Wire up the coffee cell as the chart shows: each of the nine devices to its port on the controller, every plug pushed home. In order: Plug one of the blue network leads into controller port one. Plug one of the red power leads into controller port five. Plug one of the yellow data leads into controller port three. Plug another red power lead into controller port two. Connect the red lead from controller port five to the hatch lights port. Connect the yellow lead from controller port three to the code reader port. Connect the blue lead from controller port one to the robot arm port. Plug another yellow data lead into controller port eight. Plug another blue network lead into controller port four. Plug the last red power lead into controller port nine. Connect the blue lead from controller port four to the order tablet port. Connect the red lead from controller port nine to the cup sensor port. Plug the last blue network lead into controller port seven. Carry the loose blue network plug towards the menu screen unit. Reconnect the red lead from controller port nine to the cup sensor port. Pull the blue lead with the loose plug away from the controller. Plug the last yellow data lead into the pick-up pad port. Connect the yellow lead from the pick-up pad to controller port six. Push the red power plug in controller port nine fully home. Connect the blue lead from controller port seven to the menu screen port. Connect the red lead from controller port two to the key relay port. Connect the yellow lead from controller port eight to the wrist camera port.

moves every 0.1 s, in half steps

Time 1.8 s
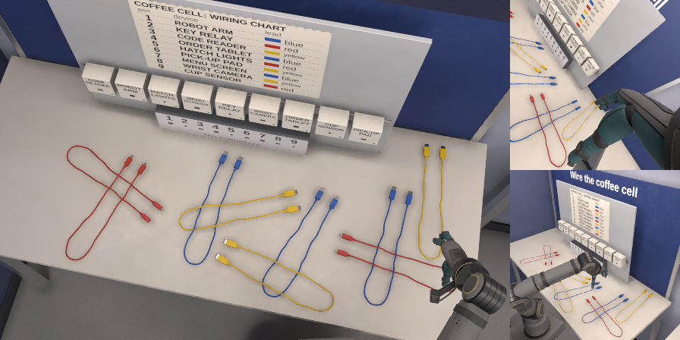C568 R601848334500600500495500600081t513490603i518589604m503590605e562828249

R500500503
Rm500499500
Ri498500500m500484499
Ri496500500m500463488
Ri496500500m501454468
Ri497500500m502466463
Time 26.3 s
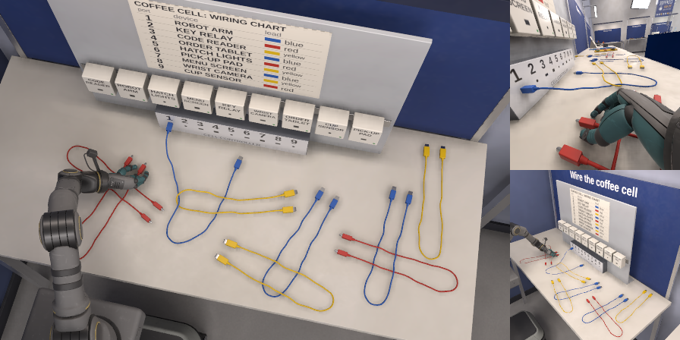C568 R414934423538564566587501450015t513520605i513559605m505536562e388848353

hold
Rt500505500i500495500
Rt500505500i500495500
Rt500505500i500495500
Rt500505500i500495500
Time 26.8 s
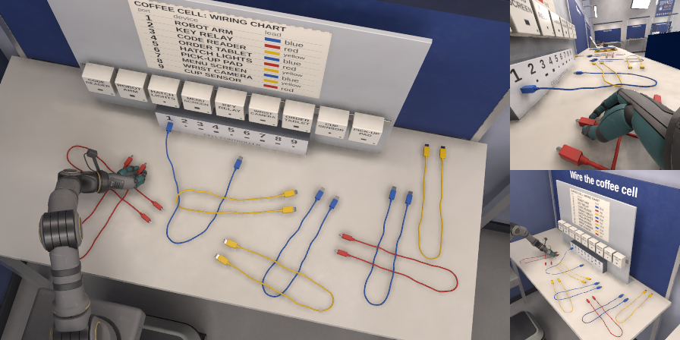C568 R414934423538564566587501450004t513527605i513552606m505536562e388848353

Rt500505500i501495500
Rt500503499i500497499
Rt500507497i501493497m500500499
Rt501511496i502489496m500500497
Rt501512496i502489496
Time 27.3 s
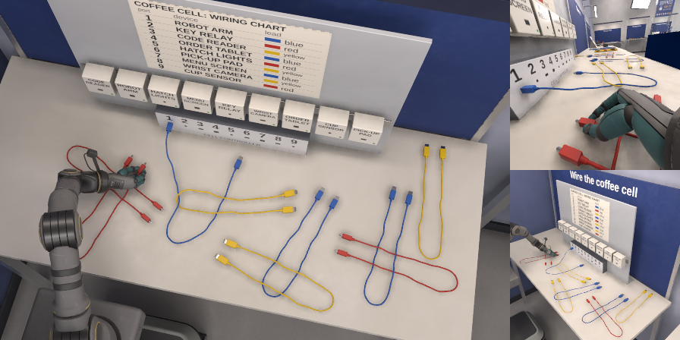C568 R414934423538564566587501450001t513529604i513549605m505536561e388848353

Ri502489496m500500497
Rm500500497
hold
Rm500500497
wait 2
Rm500500498
R503498500
hold
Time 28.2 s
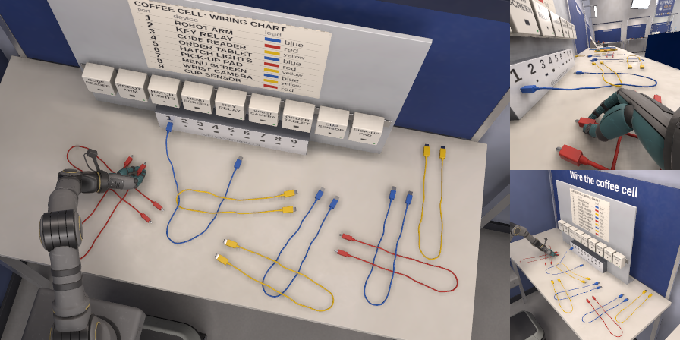C568 R414934423538564566587501450001t513530604i514549605m505537554e388848353

Rt502512496m500501499
hold
hold
R515488524
R529474548500500497500
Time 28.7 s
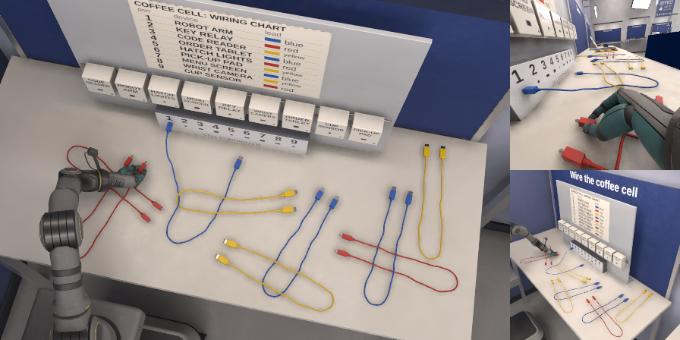C568 R415933425538564566587500450001t513530604i514549605m505538553e389849353

R541454564
R550438563500498500500
R572430538500492500500
R595430508500486500500
R616442483500482500500
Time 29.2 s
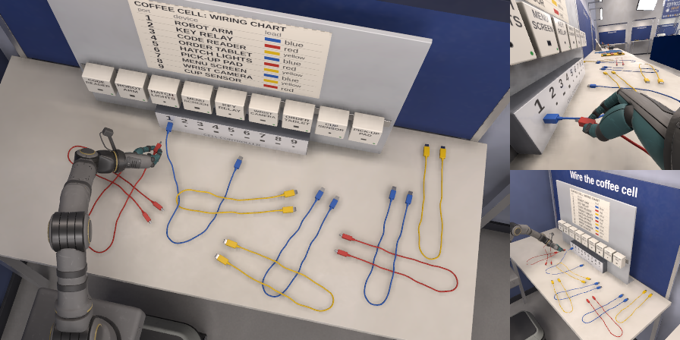C568 R429920433535564568589499454001t513530604i514549605m505538553e394846351

R626456473502480501500
R633472471500478500500
R636484471500478500500
R636498471500478500500
R635510472500480500500
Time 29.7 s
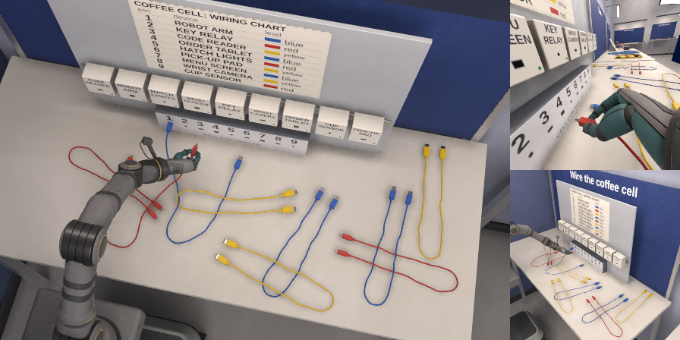C568 R457916428524564573595500469001t513530604i514549605m505538553e404838343

R629522486500480500500
R620530501500482500500
R595530528500486500500
R566526546
R538518549
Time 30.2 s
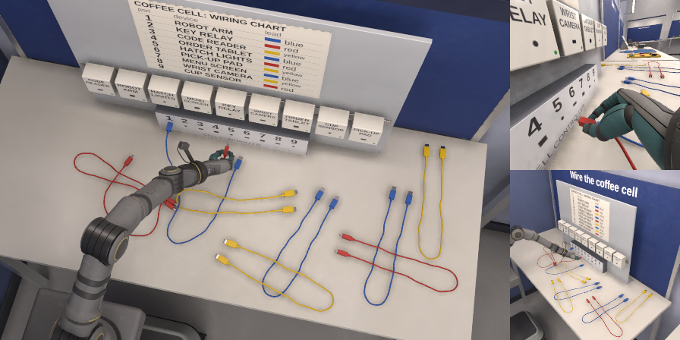C568 R478922432516565574598500479001t514530604i514549605m505538553e414845346

R518512542
R508506526
hold
hold
hold
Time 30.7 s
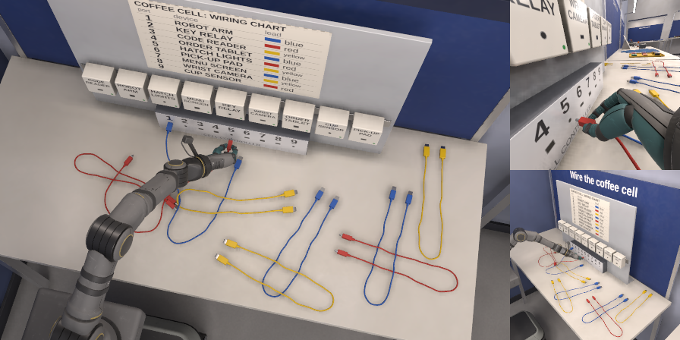C568 R480923436517564575598499479001t514530604i514549605m505538553e416850349

hold
hold
R499500504497498500500
R498502509496498502500
R499502512496498502500
R500500513
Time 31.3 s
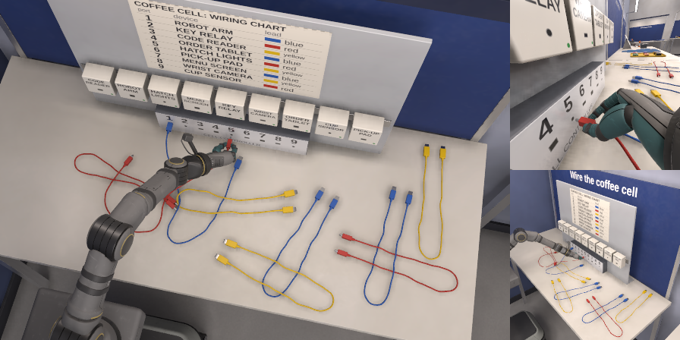C568 R479923438515566574598500480001t514530604i514549605m505538553e416850349

R503500512
R503500512
R503500512500502500500
R501498511500504500500
R501498511500504500500
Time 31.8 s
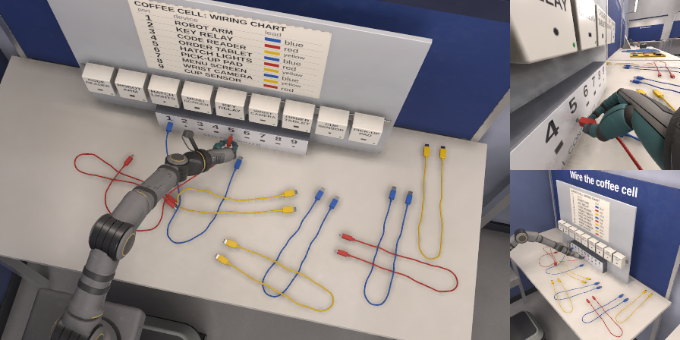C568 R480923440516566573598500478001t513530604i514549605m505538553e417852350

R501500508
hold
hold
hold
R498502506500504500500t503514495i502487495
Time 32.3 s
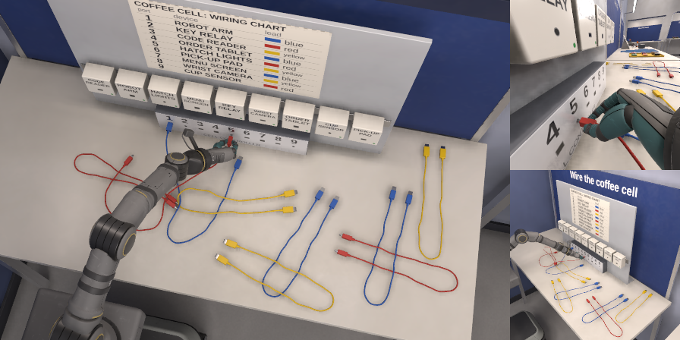C568 R480923440517566573597500477001t512530604i514549605m505538553e417853350

R495504506500508500500t504523490i504478490
R497504510500508500500t505527487i505474487
R497502513
R501500516i505474486
R501500518
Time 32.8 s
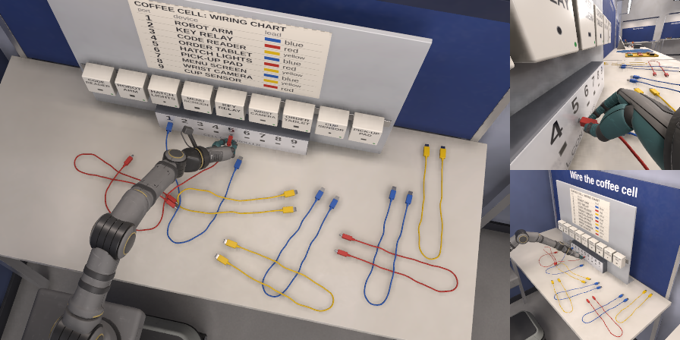C568 R480923441520566572596500473000t512531604i513549605m505538553e417854351

R503502520
R501502521
hold
R499502517
R499504512
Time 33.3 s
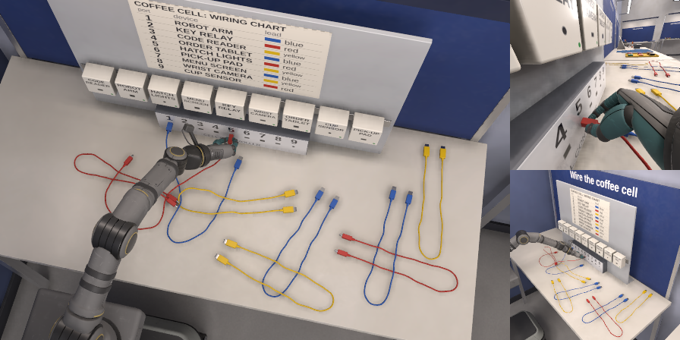C568 R480923442521566572596500473000t510532604i514549605m505538553e417856352

Rt509525487
hold
hold
R498504509t505513495i502486494
R498502506t499500500i500499500
R496502505t500499500i500501500
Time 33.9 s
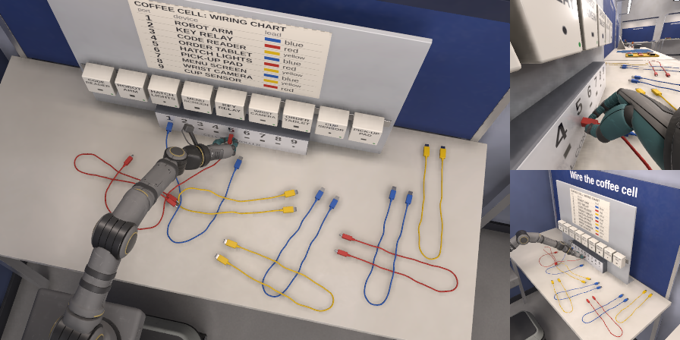C568 R480923442521566572596500473001t510531603i513550605m505538553e417856352

R497504500t500499500i500501500
R497502490t500498500i500501500
R497500480t500497500i500501499
R498498476t501491500i500507499m500499503
R500496474t502492501i500508500m500498504
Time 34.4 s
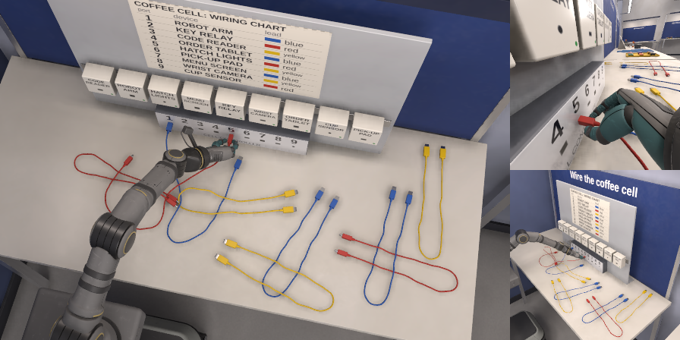C568 R479924440520566572596500474007t510526603i513555605m505537554e416854351

R500496480t502494501i499505500m500499506
R499496484i500501500m500500505
Ri500499500m500501505
Rt501499500
hold
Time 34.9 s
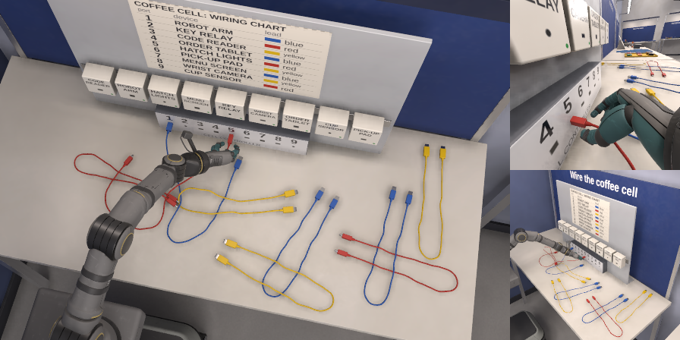C568 R479923437520566572596500474015t512520604i513559605m505537562e416851350

hold
R495484481t500494500i499506500
R489468459500494500500t500493500i500507500
R477456432504480498500
R469462413506466499500i500502500
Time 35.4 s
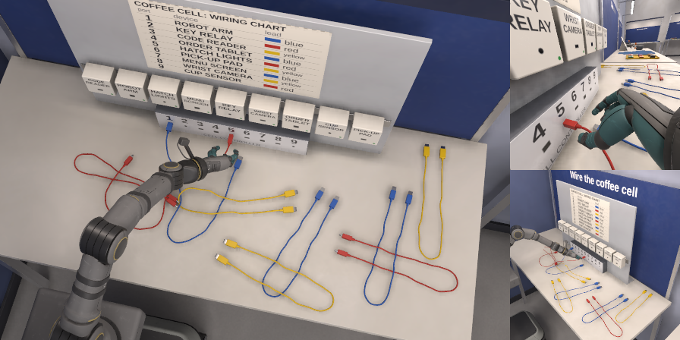C568 R477918430516565574598499480025t513514604i513566605m505537562e414845346

R463480411507452500500
R461494417506444502500
R459504426508438503500
R458504430510436503500
R458508430512434504500
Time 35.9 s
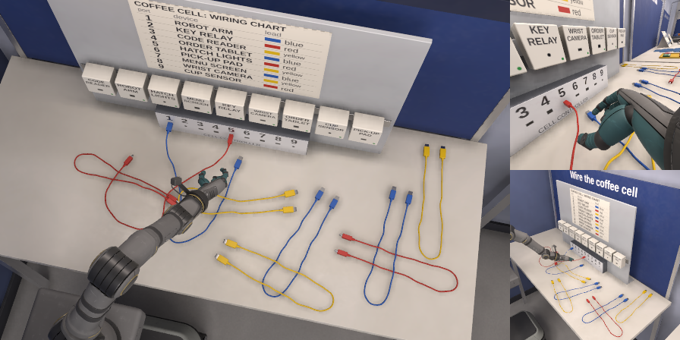C568 R468917413484561578598500520026t513513604i513566605m505537562e423833325

R460512431511434506500
R460518431511434506500
R461520432511436506500e581546391
R461526432511436506500e571552408
R462528435510436507500
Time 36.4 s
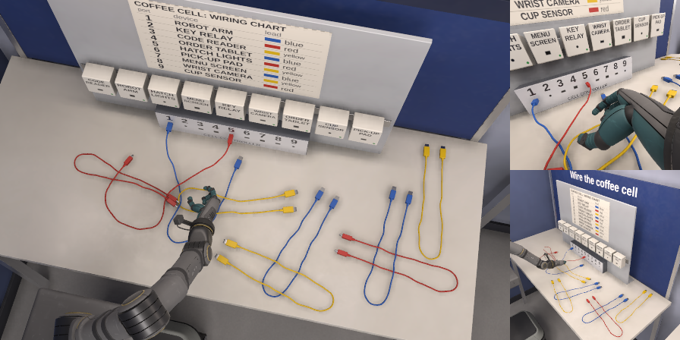C568 R458921398448555566579500562026t513513604i513566605m505537562e439839304

R457536444508440509500
R453544459505450509500
R457540480504466505500
R468532498
R481518505500492500500
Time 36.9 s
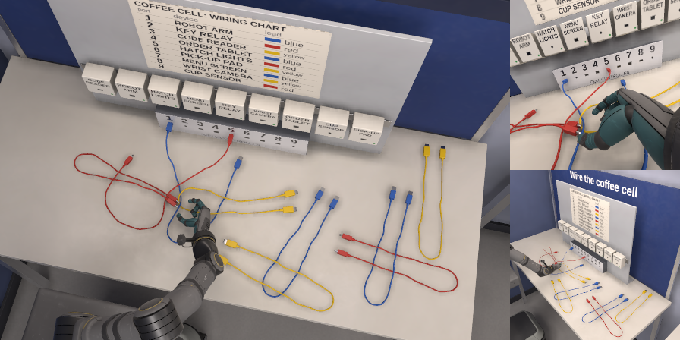C568 R449929391430550551559500581026t513513604i513566605m505537562e446847301

R491510505
hold
R500500503
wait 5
R499500502
hold
hold
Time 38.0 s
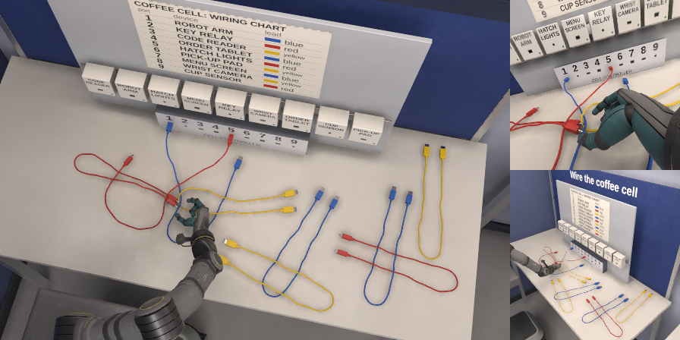C568 R448930392429551550558500582026t513513604i513566605m505537562e447847302

R487502510502500501500i500499500
R474504520
R461508531502502501500
R457512533t500501500e510518503
R461516528
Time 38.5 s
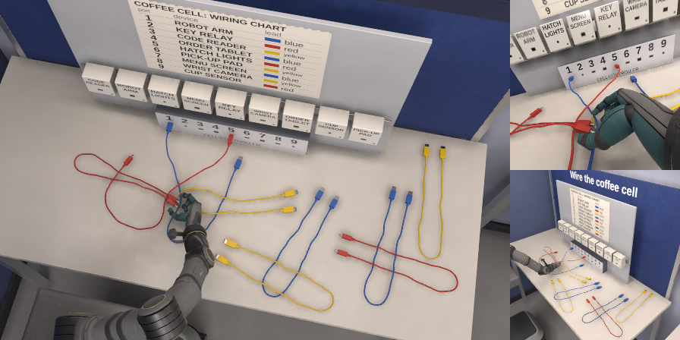C568 R442931397429550551558500581025t513513604i513565605m505537562e448849303

R470518522500502500500
R481516515
R487514510
hold
hold
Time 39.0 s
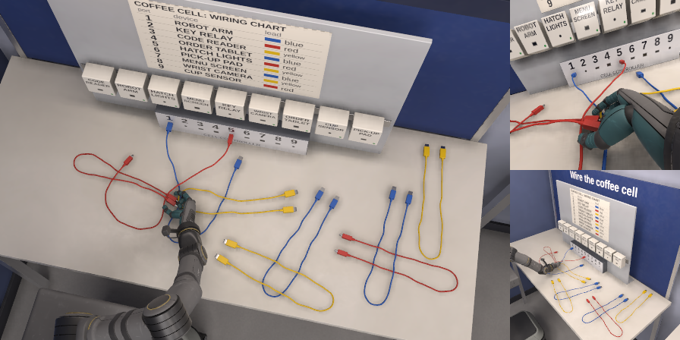C568 R438934399430550551559500581025t513514604i513565605m505537562e450853304

R499502502
hold
hold
hold
Rt500505500i500495500
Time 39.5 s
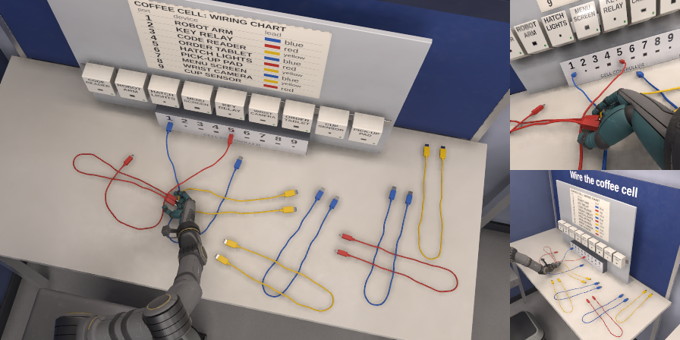C568 R438934399430550551559500581024t513514604i513565605m505537562e450853304

hold
Ri500495500
Rt499504500i500495500
Rt499504500i500495500
Rt499504500i500494500
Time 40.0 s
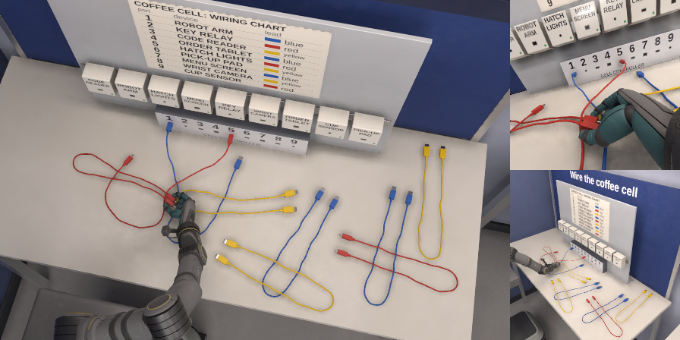C568 R438934399430550551559500581015t514519605i513557606m505537562e450853304

Rt499505500i500494500
Rt499505500i500496500
Rt499502499
Rt499506498i501492498m500500499
Rt500511497i502488496m500500497
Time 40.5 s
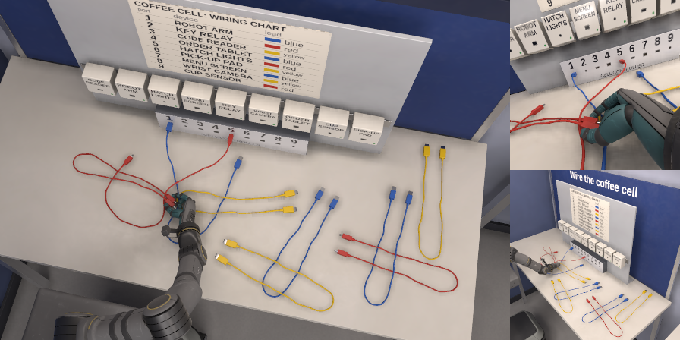C568 R438934399430550551559500581012t513522604i513554606m506537562e450853304

Rt500513497i502486496
Rm500500497
Rm500500497
hold
Rm500500497
hold
Rm500500498
Rm500500498
